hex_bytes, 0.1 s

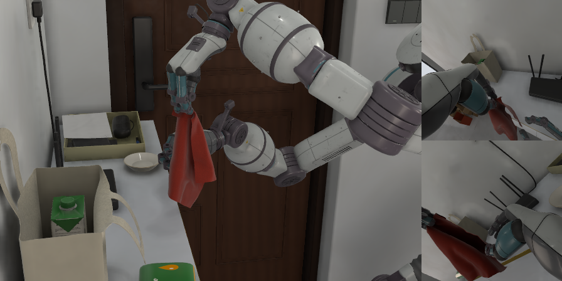R -62 609 1374, -4 9 -100, -100 0 4, 24, tips 22 37 152, 30 81 154, 6 82 154. L -57 435 1289, -8 99 6, 56 0 83, 0, tips 20 -48 152, 29 -64 155, 4 -58 153. Camera 1679, 1 37 93, 100 -1 0

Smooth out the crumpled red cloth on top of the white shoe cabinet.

800809871801800800C467F97D880980081A80780080480E7FE7FE8008008007FFFFF800800800800800800800800800
